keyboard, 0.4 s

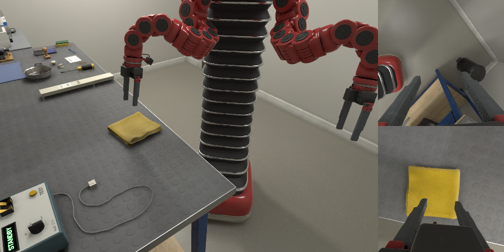R -234 466 834, -17 97 -17, -70 0 71, 54. L 508 464 621, -10 97 -22, -8 -23 -97, 80. Camera 1496, 0 58 81, 100 0 0

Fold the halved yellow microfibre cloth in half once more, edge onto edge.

R> a2 f11 s18 i3 q15
